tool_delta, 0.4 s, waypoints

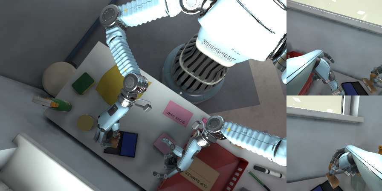R -125 790 -54, 19 77 -61, -85 -18 -49, 24, tips 17 69 127, 26 110 127, 7 110 127, -10 64 58, -22 62 51. L 62 790 -121, -79 57 21, 26 -1 97, 71, tips 16 -25 127, 16 -155 128, 7 -69 82, -9 -63 72, -21 -60 63. Camera 1672, -1 99 15, 100 1 0

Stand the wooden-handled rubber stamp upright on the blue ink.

R511464558506502492485t501507499i499495499m500496499r500500500l501500500 L500500500499500501500t500502500i500500500m500500500r500500500l501500500
